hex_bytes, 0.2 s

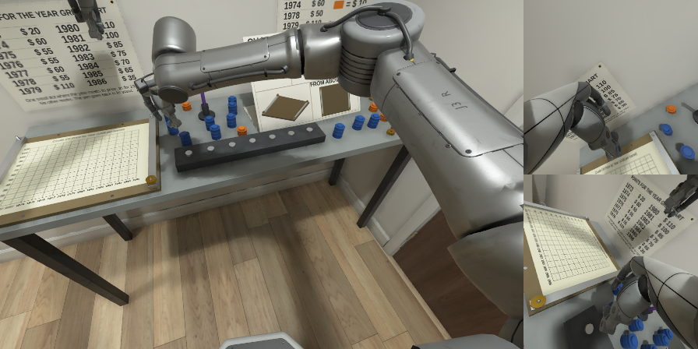R -255 357 514, 0 100 0, -78 0 62, 21, tips 15 25 122, 17 77 124, 7 47 80, -11 43 72. L -422 196 673, 0 100 0, 37 0 -93, 21, tips 15 -25 122, 17 -77 123, 7 -47 80, -11 -44 71. Base. Camera 1274, 0 74 67, 100 0 0

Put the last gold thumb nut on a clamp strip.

800800800800800800CAE8008008008008008008008008008008008008057FE801800800800CBF80080080080080080080080080080080080092F7746AA
